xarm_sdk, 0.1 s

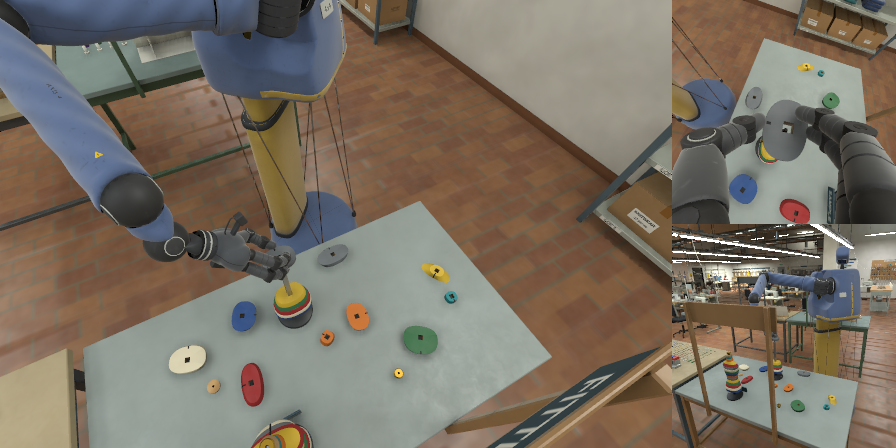R 219 -752 375, 50 46 -73, 77 -62 15, 45, tips 0 -35 176, 15 23 175, -15 41 179. Base. Camera 476 -1096 1076, -16 55 -82, 96 27 -1
arm.set_servo_cartesian([219.0, -752.4, 375.3, 168.7, -42.0, 59.2])
arm.set_gripper_position(250)
arm.move_thumb(0.0, -35.1, 176.2)
arm.move_index(15.2, 23.5, 175.3)
arm.move_middle(-15.2, 41.0, 178.7)
base.move(0.0, 0.0, 0.0)

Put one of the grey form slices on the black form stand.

arm.set_servo_cartesian([218.2, -753.0, 361.7, 168.2, -42.1, 59.5])
arm.set_gripper_position(168)
arm.move_thumb(0.0, -21.5, 173.1)
arm.move_middle(-15.2, 19.9, 174.5)
